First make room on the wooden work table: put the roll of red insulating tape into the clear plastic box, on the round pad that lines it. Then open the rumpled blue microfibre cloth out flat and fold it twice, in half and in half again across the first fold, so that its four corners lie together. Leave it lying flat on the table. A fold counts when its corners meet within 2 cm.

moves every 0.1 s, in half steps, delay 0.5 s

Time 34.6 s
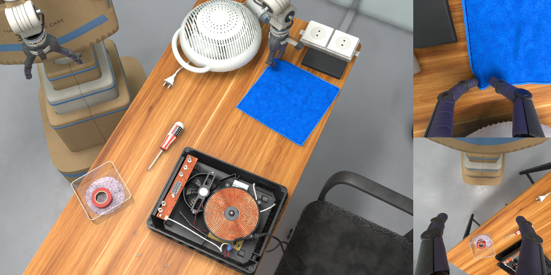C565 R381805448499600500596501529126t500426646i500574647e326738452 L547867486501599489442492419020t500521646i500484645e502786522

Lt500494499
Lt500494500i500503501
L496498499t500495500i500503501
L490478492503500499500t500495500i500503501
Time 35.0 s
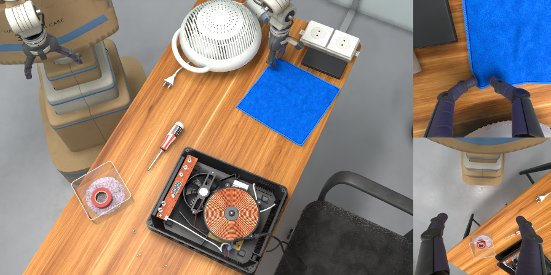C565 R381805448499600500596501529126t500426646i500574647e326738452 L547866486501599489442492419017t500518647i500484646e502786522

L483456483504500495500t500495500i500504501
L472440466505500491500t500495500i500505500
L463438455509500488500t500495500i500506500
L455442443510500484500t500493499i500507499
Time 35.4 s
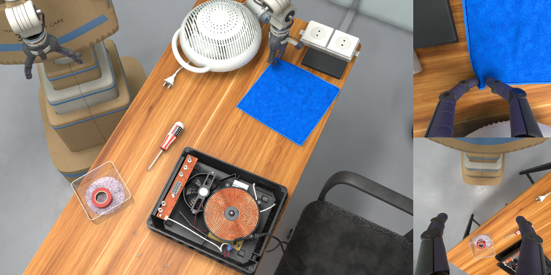C565 R381805448499600500596501529126t500426646i500574647e326738452 L547866486501599490442492419008t500512646i500487646e502786521

L449452436511500483500t500493499i500508499
L444466431511500481500t500491496i500512495
L443484428512500479500t500483491i500525488
L443506428511502481500t500475486i500535479e474480420
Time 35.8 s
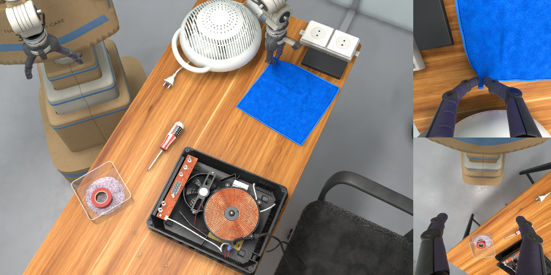C565 R381805448499600500596501529126t500426646i500574647e326738452 L543856479507600494441499419002t500508647i500489648e501781520

L449520436509502486500t500474485i500536478
L469514463505502493500
hold
L497496501498500499500
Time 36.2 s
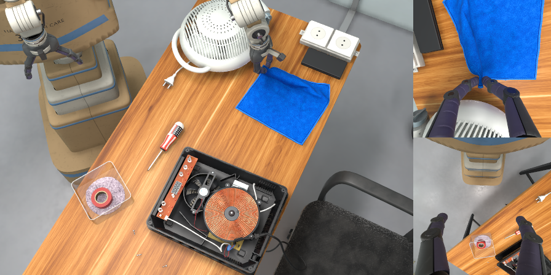C565 R381805448499600500596501529126t500426646i500574647e326738452 L532849464522597502442515420001t500507648i500489648e498773510

hold
hold
hold
hold
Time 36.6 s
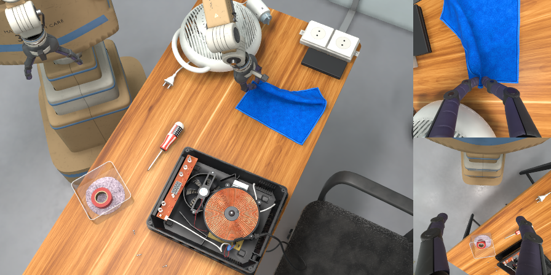C565 R381805447499600500596501529126t500426646i500574647e326738452 L526853456529596507443523421000t500506647i500489648e494772500

L500496504
hold
hold
hold
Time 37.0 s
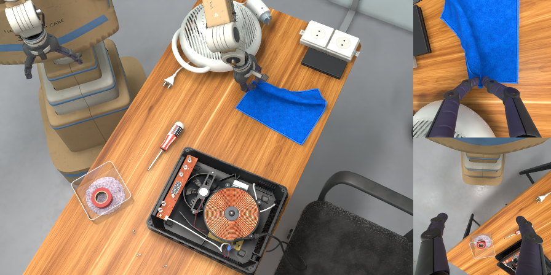C565 R381805448499600500596501529126t500426646i500574647e326738452 L526853455529595507443523421000t500506647i500489648e494772500

hold
hold
hold
hold
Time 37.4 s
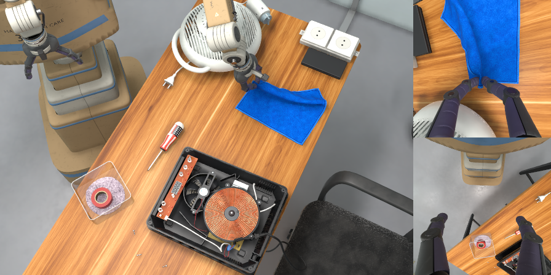C565 R381805448499600500596501529126t500426646i500574647e326738452 L526852456529596506443523421000t500506647i500489648e494772500

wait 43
L478508490502502494500
L461520477505502487500
L461526473505502487500
L468528476503500492500
L475530480501500496500
L479530482t500476486
L487516489t500485491i500526486
L494504498500500500500t500503497i500505495
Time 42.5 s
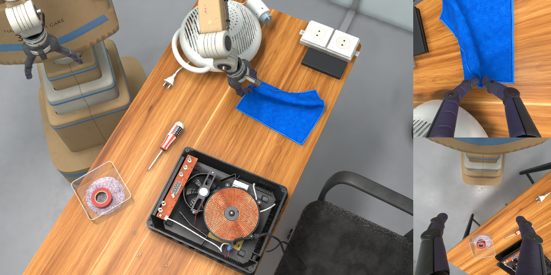C565 R381805447499600500596501529126t500426646i500574647e326738452 L521857452535593509444529422000t500506647i500489648e492773494

L497496501t500516499i500490498
Lt500517499i500486499
Lt500516500i500484500
Lt500506500i500492501
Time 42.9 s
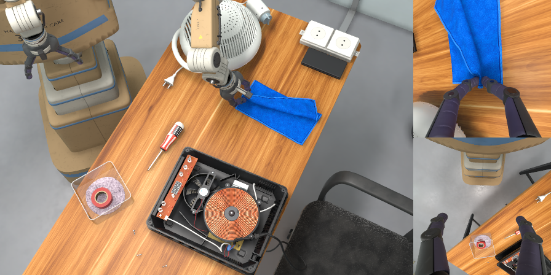C565 R381805448499600500596501529126t500426646i500574647e326738452 L517863448537592510444530423000t500506647i500489648e490776489

Lt500501500i500498500
Lt500498500
hold
Li500501500
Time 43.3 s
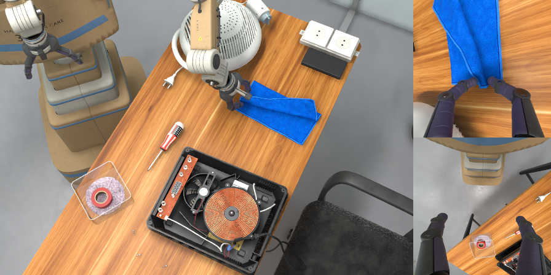C565 R381805448499600500596501529126t500426646i500574647e326738452 L517863448537592510444530423028t500523646i500479646e489776489

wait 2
L490474498
L485448494t500504500i500496500e485468494
L495428490496500499500e485460501
L517422489492500499500t500506500i500494500e492466510
L545432487485502501500t500513500i500487500e506478525
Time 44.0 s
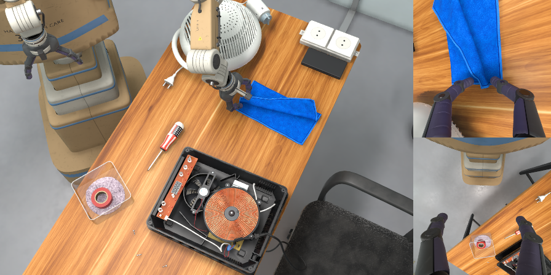C565 R381805448499600500596501529126t500426646i500574647e326738452 L517863448537592510444530423030t500524646i500477646e489776489

L569446485477504500500t500506500i500494500e516490538
L582454485473504499500t500514500i500485500
L588454486471502498500t500505500i500494500
L589454484472502496500t500515500i500484500
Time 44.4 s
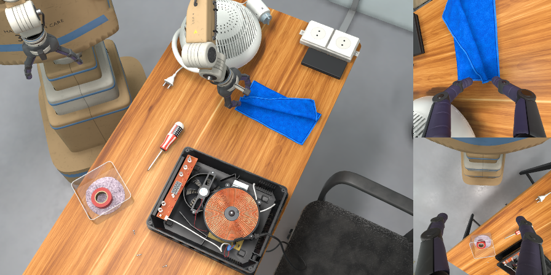C565 R381805448499600500596501529126t500426646i500574647e326738452 L518850445537593507444528422038t500528646i500473646e488769491

L588456481474504497500t500504500i500495500
L571464486478504496500t500514500i500485500
L551474493482502496500t500519500i500479500e510520502
L526484499
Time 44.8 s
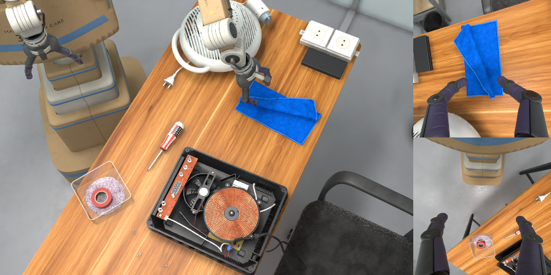C565 R381805448499600500596501529126t500426646i500574647e326738453 L535840441537592489442513419064t500541646i500460647e491767499

L508492501496500499500t500512500
Lt500506499
Lt500503500
Lt500501500
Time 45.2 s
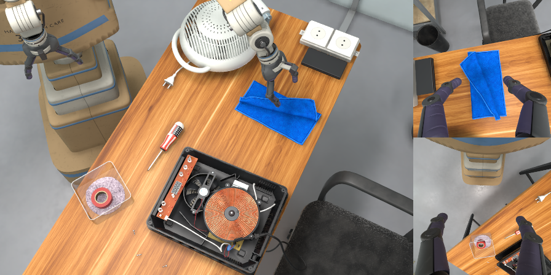C565 R381805448499600500596501529126t500426646i500574647e326738452 L550833438537589473441501419094t500556646i500445647e493770501

Lt500499500
L495498502
L493498502
hold
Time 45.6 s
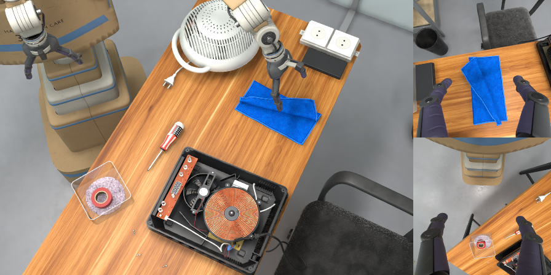C565 R381805448499600500596501529126t500426646i500574647e326738452 L552832438538588472441500419119t500569646i500433647e494770501

hold
hold
L505510508496502499500t500495500i500504500
L518526515491506497500t500489500i500510500
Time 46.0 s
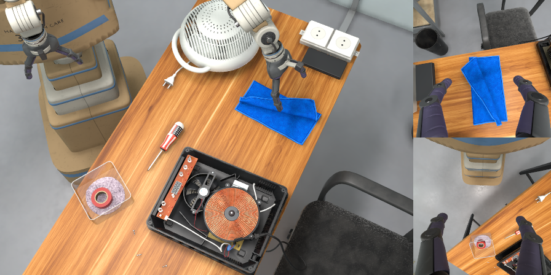C565 R381805448499600500596501529126t500426646i500574647e326738452 L552832438538588472441500419118t500568646i500433647e494770501

L532540522484508496500t500489500i500511500e531546550
L540546525482508496500t500491500i500510500
L546552525482510496500t500494500i500511500
L545550523482512496500t500496500i500511500
L543550522483510494500t500495500i500511500
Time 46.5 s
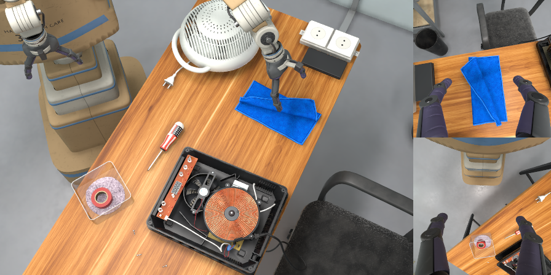C565 R381805447499600500596501529126t500426646i500574647e326738452 L553834438538587470440499420113t500565646i500436647e496773505

L538548518483508494500t500493500i500511500
L526542516487506495500t500492500i500511500
L514538514492504497500t500492500i500512500
L505538508t500492500i500512500
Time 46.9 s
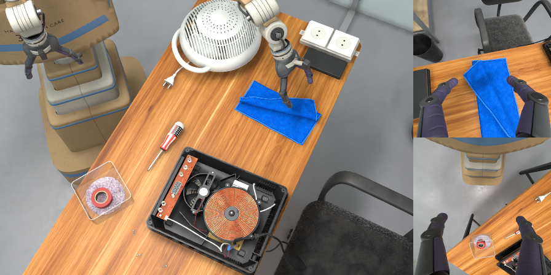C565 R381805448499600500596501529126t500426646i500574647e326738452 L562845442538582458434491425088t500553646i500449647e501783515

L500540504498502499500t500493500i500513500
L497538501t500489500i500513500
L496536500498500499500t500488500i500512500
L496520500t500488500i500506500
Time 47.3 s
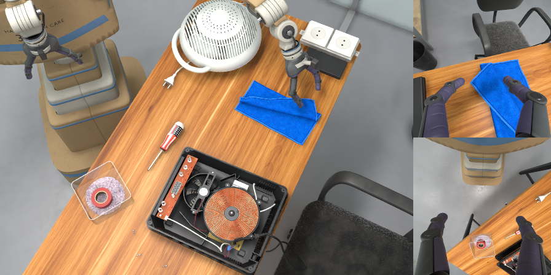C565 R381805448499600500596501529126t500426646i500574647e326738452 L570855445538577448430487430067t500545646i500462647e502790520

Lt500488500i500505500
L495504502t500497500i500502500
Lt500492497i500515495
Lt500485494i500527489
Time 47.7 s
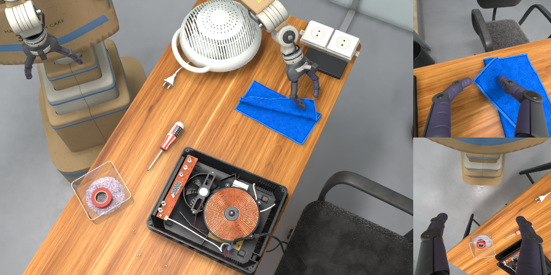C565 R381805448499600500596501529126t500426646i500574647e326738452 L570865446537576447429486431041t500534646i500477647e502794518

Lt500480492i500531485
Lt500485494i500521489
Lt500493498i500507496
Lt500502502i500491503
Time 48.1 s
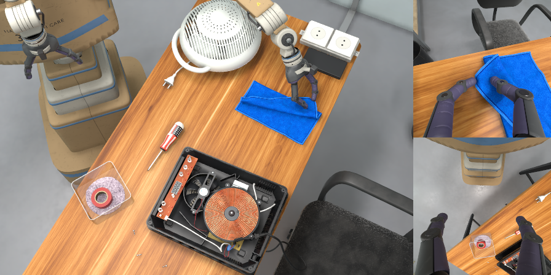C565 R381805448499600500596501529126t500426646i500574647e326738452 L571866446538575446430486430025t500524646i500482646e502794518

Lt500506503i500482505
Lt500507503i500480505
Lt500507503i500486504
Lt500506502i500490503
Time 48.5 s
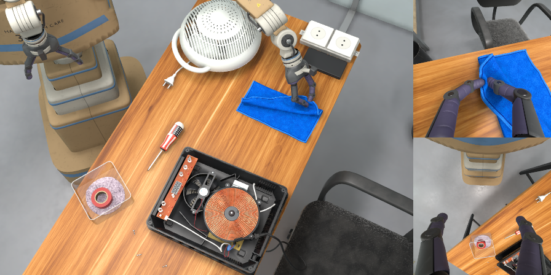C565 R381805448499600500596501529126t500426646i500574647e326738452 L570867446537576446429486431001t500515643i500498641e502795518

Li500491502
Lt500495500i500499502
Li500501502
Lt500493499
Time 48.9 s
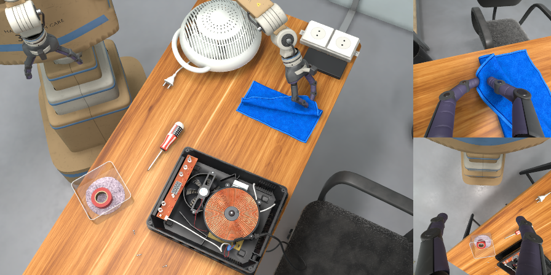C565 R381805448499600500596501529126t500426646i500574647e326738452 L570866446537575446429485431018t500520645i500485645e502794518

Lt500493498i500505499
Lt500485494i500516493
Lt500481491i500524488
Lt500486494i500518492
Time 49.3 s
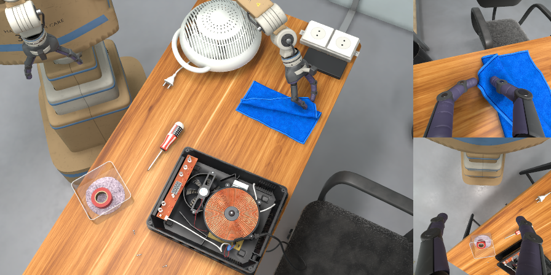C565 R381805448499600500596501529126t500426646i500574647e326738452 L570866446538575446429486431020t500521647i500484645e502794518

Lt500485494i500519491
Lt500484492i500521489
Lt500483492i500522488
Lt500482492
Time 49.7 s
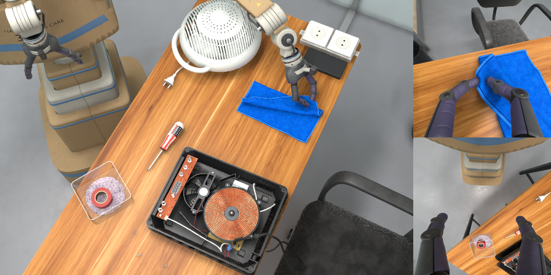C565 R381805448499600500596501529126t500426646i500574647e326738452 L570867446537575446429485431002t500511644i500493643e502795518

L496492500
L493474489503498499500t500482491
L491454478504494495500
L486442467505488491500t500489495i500515494
L482440462505484487500t500493497i500508497
L477444453506480483500t500492497i500511496
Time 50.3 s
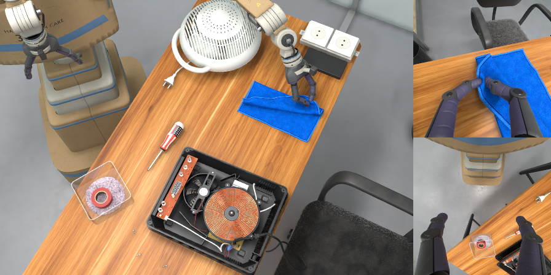C565 R381805448499600500596501529126t500426646i500574647e326738452 L570866446537576446430485431001t500510644i500493643e502794518

L474454448508474479500t500492497i500509496
L474478444508472479500t500491496i500511495
L475504442510474478500t500488495i500515493
L476530444512476479500t500486493i500518491
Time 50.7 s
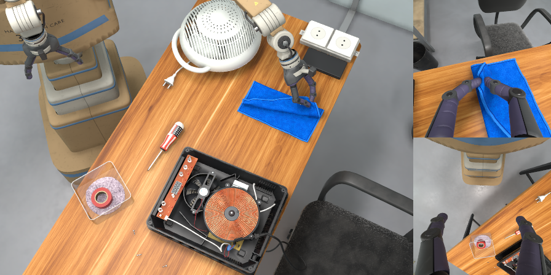C565 R381805448499600500596501529126t500426646i500574647e326738452 L568856439545575452434491425001t500510645i500493644e502789515

L479540454511478483500t500484492i500521489
L486526476t500482491i500524487
L491508495t500481490i500525485
L497498503t500485492i500521489
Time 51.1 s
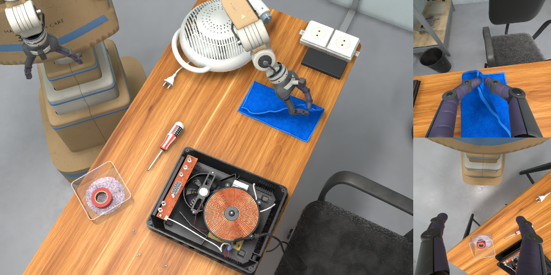C565 R381805448499600500596501529126t500426646i500574647e326738452 L564852428564569466449505414001t500510645i500492644e497787500

Lt500491496i500512495
Lt500493497i500510496
hold
L497496503t500492497
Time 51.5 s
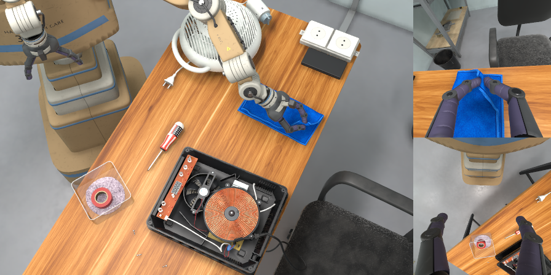C565 R381805447499600500596501529126t500426646i500574647e326738453 L562858421572565476458512410000t500509645i500492644e491791486

hold
L498496499499498497500
L499506485500496496500
L500518470500496494500i500511495
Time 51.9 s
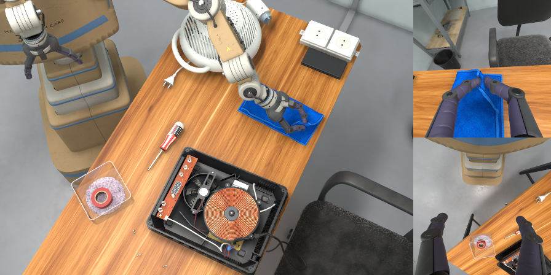C565 R381805448499600500596501529126t500426646i500574647e326738452 L562858421572565476458512410001t500510645i500492645e491792486

L496524471500498494500t500491496i500513495
L492524482498500493500t500490495i500514494
L492514493t500494497i500508496
Lt500503500i500497500
L496494505499500497500t500509500i500490501
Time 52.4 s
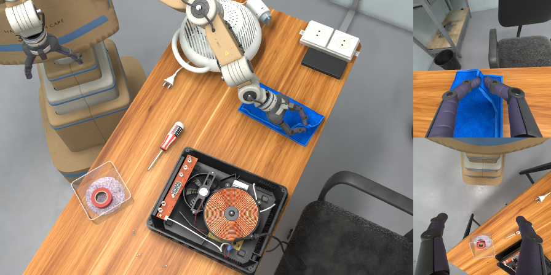C565 R381805448499600500596501529126t500426646i500574647e326738452 L563860418574564477460513409001t500510645i500492645e486796480

Lt500510501i500489502
Li500491502
L495496502
Lt500501500
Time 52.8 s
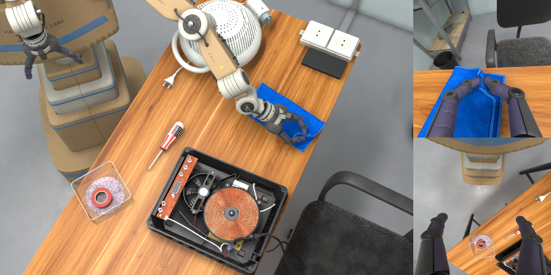C565 R381805448499600500596501529126t500426646i500574647e326738453 L562864415575561477461514409002t500510645i500492645e483800476

hold
Lt500499500
hold
hold
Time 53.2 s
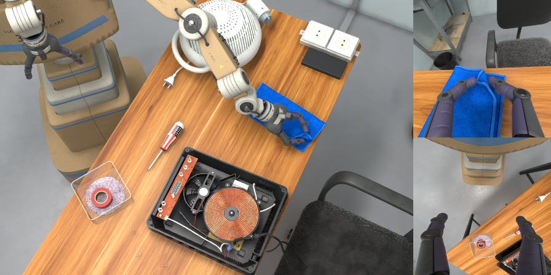C565 R381805448499600500596501529126t500426646i500574647e326738453 L562864415576561476461514409022t500520646i500481647e484800477

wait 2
L495494507
hold
L498494506
L497494503
hold
L497494503497502501500
L499496504488504509500
